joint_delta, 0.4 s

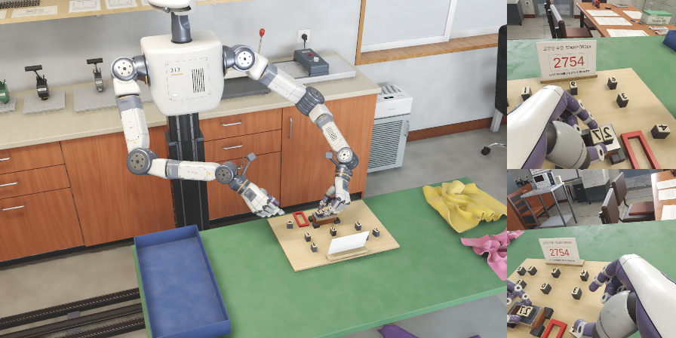R joints 37 2 -63 77 13 -38 87, 560 211 128, 0 77 -64, 100 0 0, 27, tips 15 18 124, 15 76 125, 6 44 74, -10 40 66, -21 39 60. L joints 16 54 -26 68 112 -43 -19, 553 393 62, 1 -65 -76, -100 -2 0, 12, tips 15 -27 125, 16 -63 126, 6 -44 70, -10 -41 63, -22 -40 57. Torso joints 821. Base. Camera 1945 -312 1260, -80 25 -55, 30 95 -1

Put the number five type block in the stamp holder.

R500500500500500500500501t499499500i500500500m500500500r500500500l500500500 L500500500500500500500517t500509499i500486499m500500502r500500502l500500501 B500500500
